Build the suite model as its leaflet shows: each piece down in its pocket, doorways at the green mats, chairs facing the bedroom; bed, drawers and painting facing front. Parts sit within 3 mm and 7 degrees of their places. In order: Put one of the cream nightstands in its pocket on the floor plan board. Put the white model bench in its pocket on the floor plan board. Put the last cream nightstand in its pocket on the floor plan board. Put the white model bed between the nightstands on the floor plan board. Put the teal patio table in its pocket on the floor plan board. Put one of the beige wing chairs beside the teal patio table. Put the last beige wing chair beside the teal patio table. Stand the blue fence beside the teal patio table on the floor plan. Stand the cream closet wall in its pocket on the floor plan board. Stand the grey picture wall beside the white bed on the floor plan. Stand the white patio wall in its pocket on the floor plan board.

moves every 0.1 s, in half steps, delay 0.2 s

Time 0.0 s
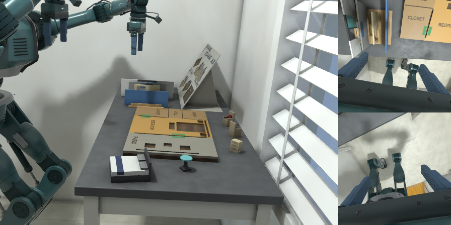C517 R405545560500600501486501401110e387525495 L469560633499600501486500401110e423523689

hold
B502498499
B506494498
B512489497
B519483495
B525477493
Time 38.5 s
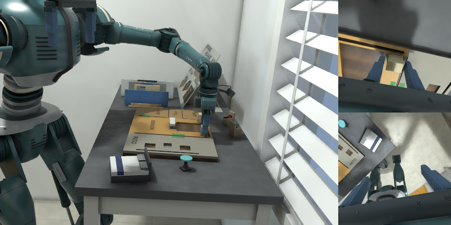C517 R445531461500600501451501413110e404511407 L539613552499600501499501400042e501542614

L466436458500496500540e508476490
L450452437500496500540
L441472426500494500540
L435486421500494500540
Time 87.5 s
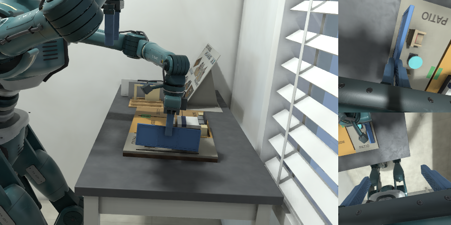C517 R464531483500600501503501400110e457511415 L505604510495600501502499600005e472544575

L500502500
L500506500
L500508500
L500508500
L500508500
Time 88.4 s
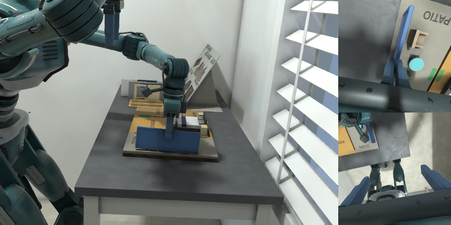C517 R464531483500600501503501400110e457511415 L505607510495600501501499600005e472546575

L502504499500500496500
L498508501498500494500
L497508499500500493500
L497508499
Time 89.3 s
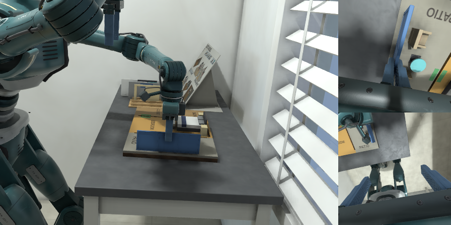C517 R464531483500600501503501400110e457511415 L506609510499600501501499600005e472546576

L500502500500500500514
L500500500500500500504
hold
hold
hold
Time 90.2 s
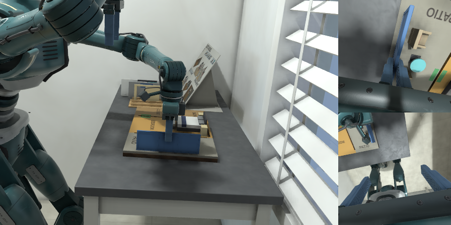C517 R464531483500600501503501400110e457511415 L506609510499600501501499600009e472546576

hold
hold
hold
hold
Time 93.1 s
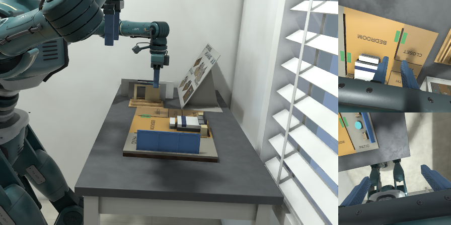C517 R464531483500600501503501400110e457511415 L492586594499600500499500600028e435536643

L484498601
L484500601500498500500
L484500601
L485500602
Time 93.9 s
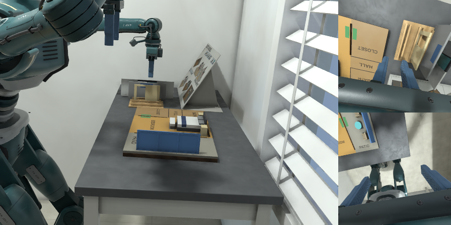C517 R464531483500600501503501400110e457511415 L485586638499600500498500600028e412535652

L492524555
L496532531
L498534511
L499522503
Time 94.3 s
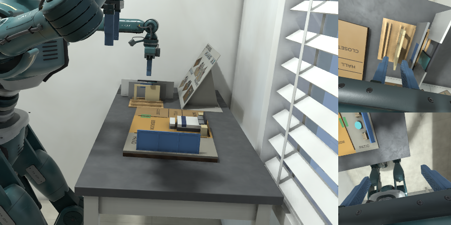C517 R464531483500600501503501400110e457511415 L482589654499600500498500600028e408535653

hold
hold
hold
L500518500500498500500
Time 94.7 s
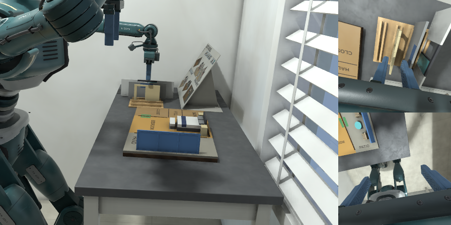C517 R464531483500600501503501400110e457511415 L482593655499600500498500600028e407535653

L500536500
L500548500
L499550498
L499544498
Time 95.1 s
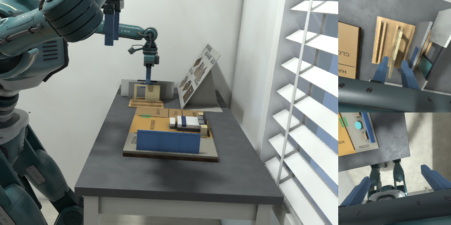C517 R464531483500600501503501400110e457511415 L481598655499600500497500600028e407536653

L500534500
L500518500
hold
hold
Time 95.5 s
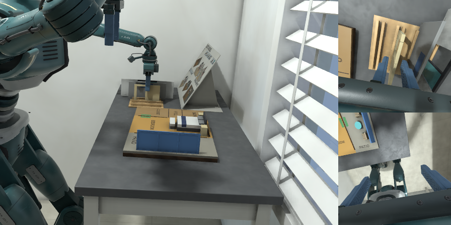C517 R464531483500600501503501400110e457511415 L481607655499600500497500600028e408537652

L500500500500500500472
hold
hold
hold
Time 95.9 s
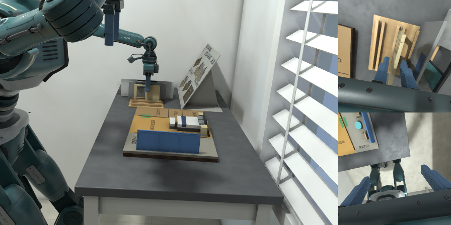C517 R464531483500600501503501400110e457511415 L481607655499600500497500600020e408537652

hold
hold
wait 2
L500482500
L501464497
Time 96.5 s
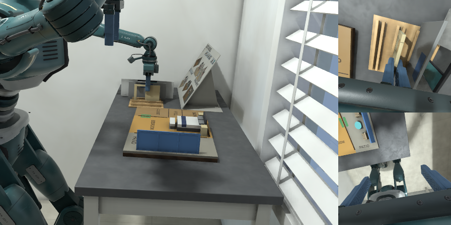C517 R464531483500600501503501400110e457511415 L481607655499600500497500600005e408537652

L503456479
L508458457e506490501
L511466431499502503500e516492499
L515480412500502504500e527500494
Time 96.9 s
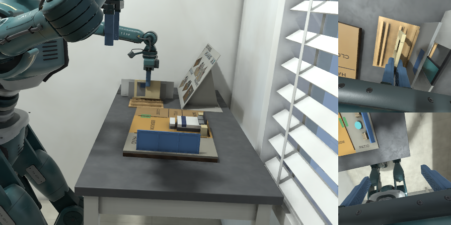C517 R464531483500600501503501400110e457511415 L482600652499600500497500600005e408536653

L515490405500502504500e538502492
L515492405499502506500
L515492405
L516494402500502504500
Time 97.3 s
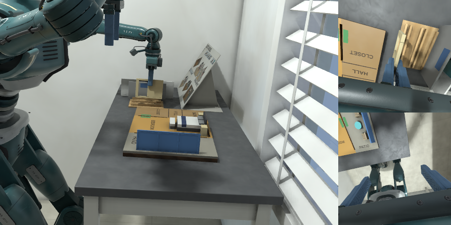C517 R464531483500600501503501400110e457511415 L485596634496600501499499600005e413536651

L514494403500502504500
L515492405499502503500
L515494412498502504500
L513500420
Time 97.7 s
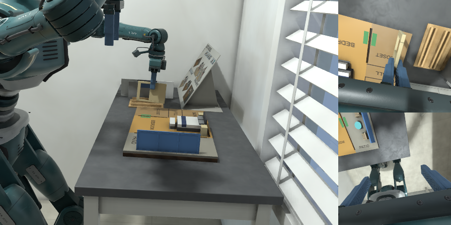C517 R464531483500600501503501400110e457511415 L488594613493600501500499600005e424537648

L512512433499502503500e545504474
L507524448e535506477
L503532472e519508488
L502532492
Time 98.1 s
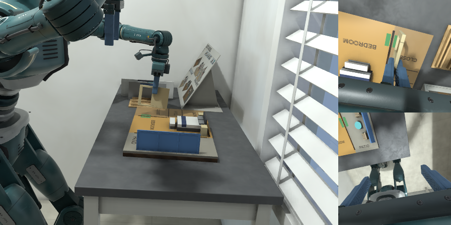C517 R464531483500600501503501400110e457510415 L491595597491600501501499600005e435538642

L502518499
L500508500
hold
hold
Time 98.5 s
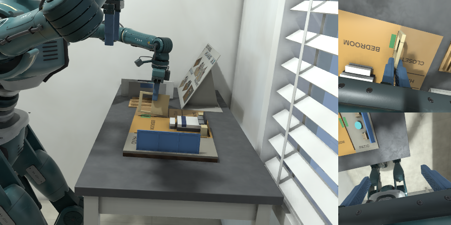C517 R464531483500600501503501400110e457511415 L492601594491600500501500600005e438540641

hold
L500502500
L500506500
L500510500
L500510500
L500508500
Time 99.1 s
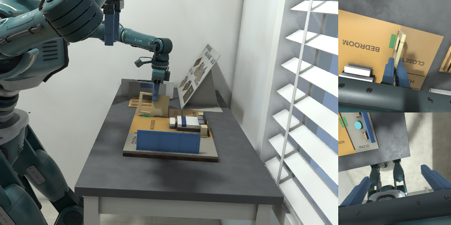C517 R464531483500600501503501400110e457511415 L492601594491600500501500600005e438540641

L500508500
L504506500
L507502500
L503502501501500497500
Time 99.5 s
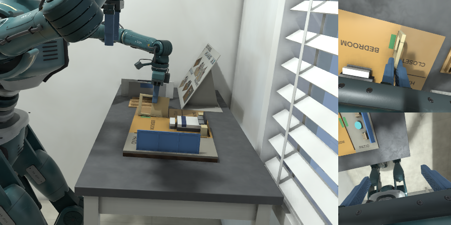C517 R464531483500600501503501400110e457511415 L492603594491600500501500600005e438541641

L497506499500500493500
L496508500500500488500
L496508500500500488500
L497506499
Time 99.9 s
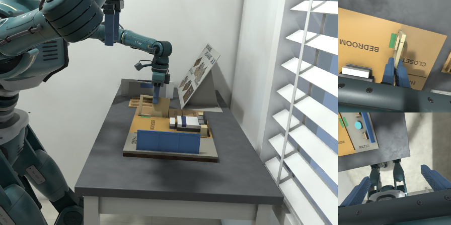C517 R464531483500600501503501400110e457511415 L492604594493600501501499600005e437541641

L500506500
L500506500500500500500
hold
hold
L500502500500500500514
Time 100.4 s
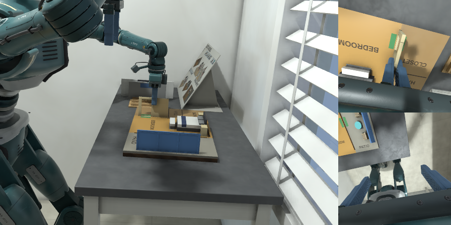C517 R464531483500600501503501400110e457511415 L491605594499600501501499600005e435541642

L500500500500500500504
hold
hold
hold
hold
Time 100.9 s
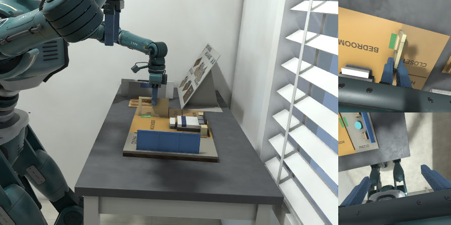C517 R464531483500600501503501400110e457511415 L491605594499600501501499600009e435542642

hold
L500500500500500500519
hold
hold
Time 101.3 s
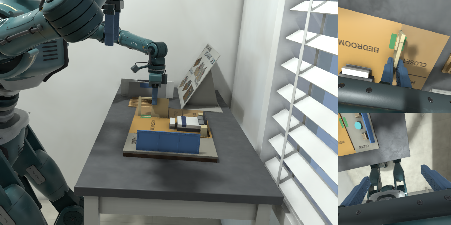C517 R464531483500600501503501400110e457511415 L491605594499600501501499600009e435542642

hold
hold
hold
hold
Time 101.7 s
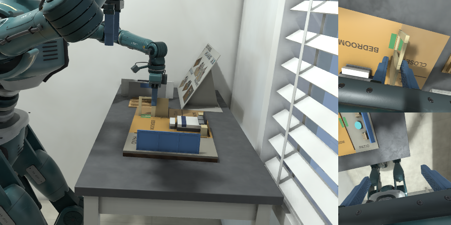C517 R464531483500600501503501400110e457511415 L491605594499600501501499600028e435542642

L500500500500500500472
hold
hold
hold
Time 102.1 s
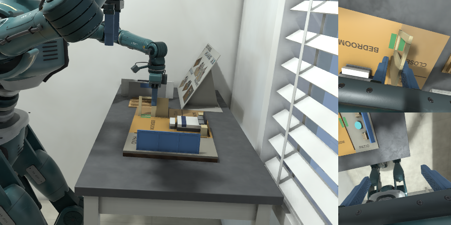C517 R464531483500600501503501400110e457511415 L491605594499600501501499600027e435542642

hold
hold
hold
L500502500
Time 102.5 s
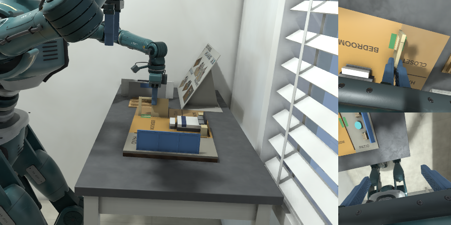C517 R464531483500600501503501400110e457511415 L491605594499600501501499600005e435541642

hold
hold
L500502500500500500515
L500500500500500500504
L500498500
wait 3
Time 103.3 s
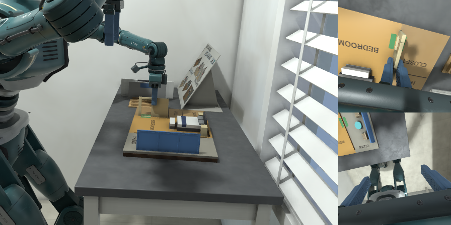C517 R464531483500600501503501400110e457511415 L491605594499600501501499600009e435542642

hold
L500500500500500500519
hold
hold
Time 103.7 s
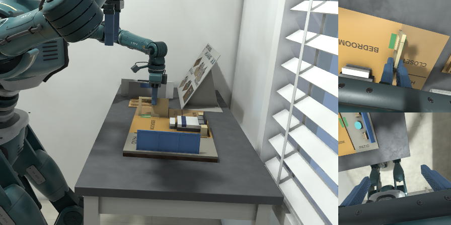C517 R464531483500600501503501400110e457511415 L491605594499600501501499600009e435541642

hold
hold
hold
L500482500
L500460500
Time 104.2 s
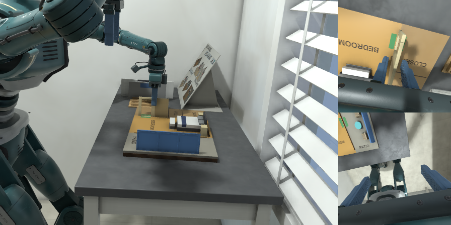C517 R464531483500600501503501400110e457511415 L491605594499600501501499600028e435541642

L500436504
L499426517
L500434548
L500450578
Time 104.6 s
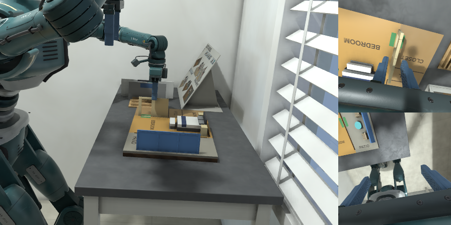C517 R464531483500600501503501400110e457511415 L491597595499600501501499600028e434539643

L501470597500498500500
L499486603
L499496605500498500500
L499500605
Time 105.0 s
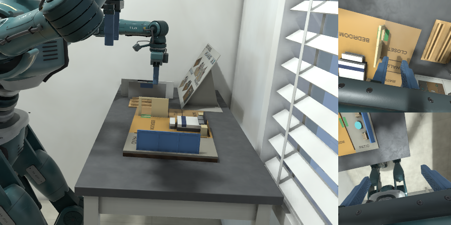C517 R464531483500600501503501400110e457511415 L491586609499600500501500600028e427535647

L500500607500498500500
L502500606
L500500604501498502500e485492507
L499500603
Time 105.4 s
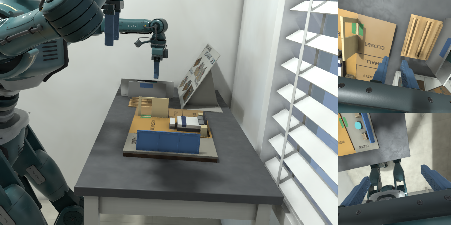C517 R464531483500600501503501400110e457511415 L491585632499600500499500600028e418535650

L500500600502498499500
L500506593502498499500
L499516577
L500526559
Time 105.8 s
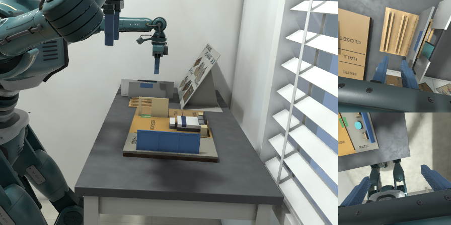C517 R464531483500600501503501400110e457511415 L491585655499600500498500600028e417534651

L501534535
L501534513
L501522502
L499508498500498500500
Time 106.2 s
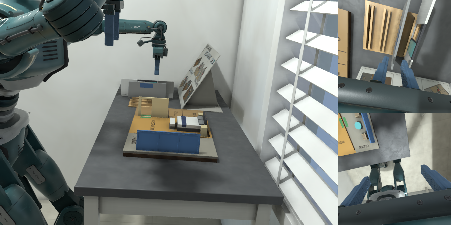C517 R464531483500600501503501400110e457511415 L491590668499600500498500600028e418535650

hold
hold
L484504501
L468510499
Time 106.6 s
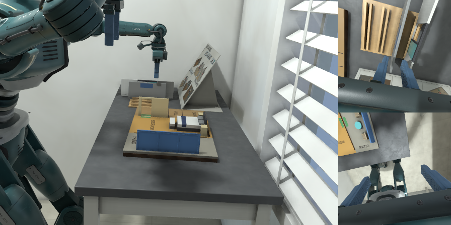C517 R464531483500600501503501400110e457511415 L490593668499600500497500600028e418536650

L457520499
L454530499500502500500
L468540502
L487544501
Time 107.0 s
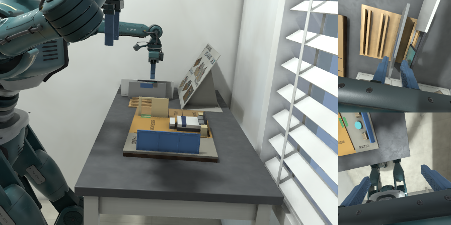C517 R464531483500600501503501400110e457511415 L485596668499600500497500600028e412536652

L497540499
L502532499
L500518500
hold
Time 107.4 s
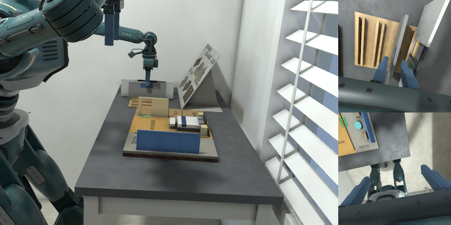C517 R464531483500600501503501400110e457511415 L480604668499600500498500600028e409537652

hold
L500498500500500500472
hold
L500500500
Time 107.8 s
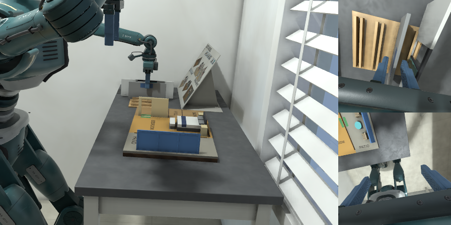C517 R464531483500600501503501400110e457511415 L480607668499600500498500600028e409537652

hold
hold
hold
hold
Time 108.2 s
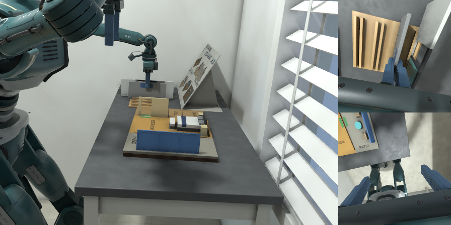C517 R464531483500600501503501400110e457511415 L480606668499600500498500600005e409537652

hold
L500480500
L500458500
L500434500500504500500
L500418500500508500500
L502404499500512500500
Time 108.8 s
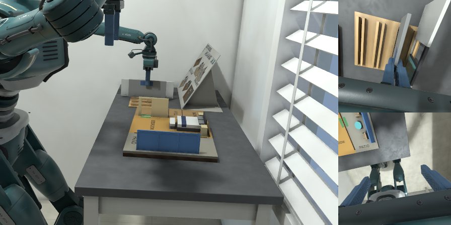C517 R464531483500600501503501400110e457511415 L480602668499600500498500600005e408536652

L502396499500514500500
L500394493500518500500
L500398486501520502500
L501406464501522502500
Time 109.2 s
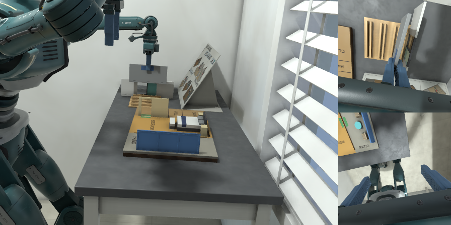C517 R464531483500600501503501400110e457511415 L481582668499600500506500600005e408534653

L501418442501522502500e511482495
L499440420500524500500
L499464406500526500500
L499484398501526502500
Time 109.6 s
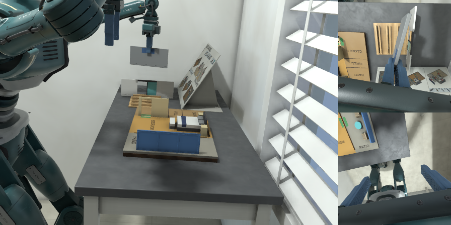C517 R464531483500600501503501400110e457510415 L481562660499600501522499598005e411531652

L500494393501526502500
L499500391500528500500
L500502393498530501500
L503502394498530501500e537494488
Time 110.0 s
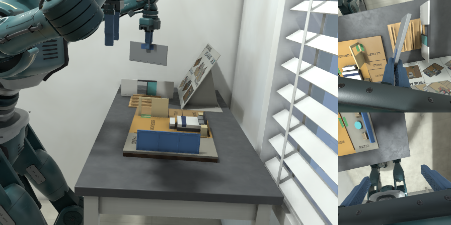C517 R464531483500600501503501400110e457510415 L481557639499600503541498591005e413530651

L507502393498530501500e549492483
L517500394500530500500e559488477
L531502400501530502500
L549500407501530502500e578476459
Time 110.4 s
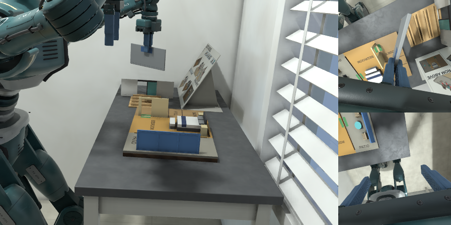C517 R464531483500600501503501400110e457511415 L481557616499600503560498580005e421529649

L566500417498530501500e577462450
L577500431500530500500e572466446
L586500442500530500500
L594500449500530500500
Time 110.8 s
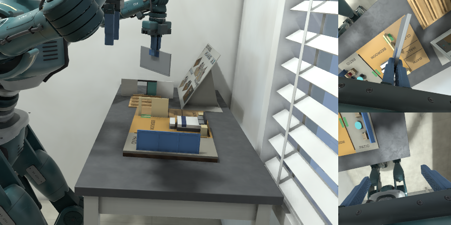C517 R464531483500600501503501400110e457511415 L492557596499600504577499564005e437523641

L598502453500530500500
L598502456502530499500
L599502458502528499500
L597508459502526499500
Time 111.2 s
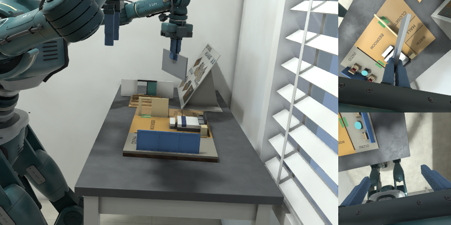C517 R464531483500600501503501400110e457511415 L511557584498600504589500546005e454520626

L596520457500526500500
L585544462499526498500
L573566470501524497500
L552584481502522499500
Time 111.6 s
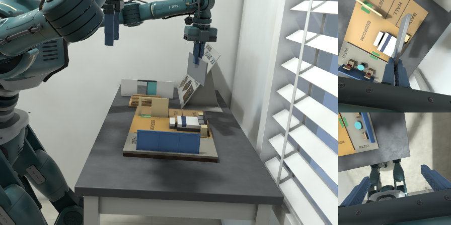C517 R464531483500600501503501400110e457511415 L532559575498600505596500526005e467519604

L531598489502520499500
L515602497502518499500
L507598503500516500500
L501584502500512500500
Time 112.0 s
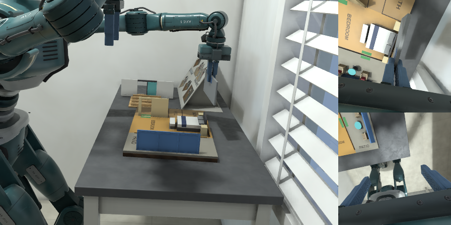C517 R464531482500600501503501400110e457511415 L543575569499600505600500510005e472527588

L500570500500510500500
L501556502
L501544502500502500500
L500524500
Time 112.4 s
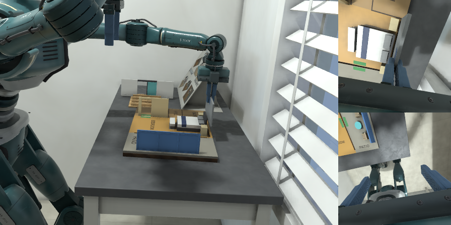C517 R464531483500600501503501400110e457511415 L544594570500600506600500500005e472536588

hold
hold
hold
L500500500
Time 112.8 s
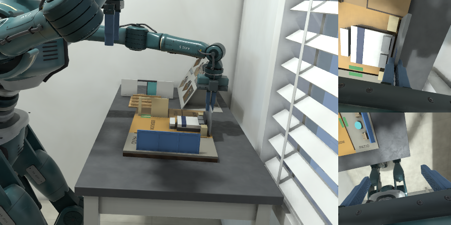C517 R464531483500600501503501400110e457511415 L544600570500600506600500499005e472539587

L501504502
L501508502
L500510500
L500510500
L500508500
